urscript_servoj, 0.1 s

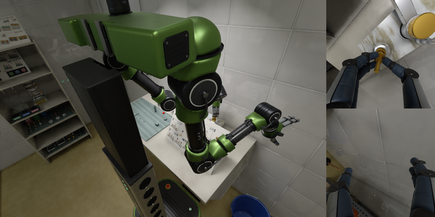R joints 24 -1 120 -6 -99 -5, 539 -437 294, 78 -37 -50, 51 -9 86, 126, tips 0 -75 146, 12 74 147, -12 74 147. L joints -29 28 63 -34 -82 -106, 598 -10 135, -8 -5 -100, 72 68 -9, 7, tips 0 12 144, 12 -13 146, -12 -12 145. Torso joints 770. Base. Camera -224 -472 939, 48 63 -61, 73 -67 -12
servoj([0.4111, -0.0243, 2.0994, -0.1000, -1.7252, -0.0925]) # right
rq_move(0) # right
set_thumb([0.000, -0.075, 0.146]) # right
set_index([0.012, 0.074, 0.147]) # right
set_middle([-0.012, 0.074, 0.147]) # right
servoj([-0.5072, 0.4840, 1.1038, -0.5901, -1.4229, -1.8434]) # left
rq_move(241) # left
set_thumb([0.000, 0.012, 0.144]) # left
set_index([0.012, -0.013, 0.146]) # left
set_middle([-0.012, -0.012, 0.145]) # left
set_torso([0.770])
set_base([0.000, 0.000, 0.0000])

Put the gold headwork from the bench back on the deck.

servoj([-0.5067, 0.4856, 1.0959, -0.5903, -1.4171, -1.8403]) # left
rq_move(255) # left
set_thumb([0.000, 0.002, 0.140]) # left
set_index([0.012, -0.003, 0.142]) # left
set_middle([-0.012, -0.005, 0.143]) # left
set_base([0.000, 0.000, -0.0001])
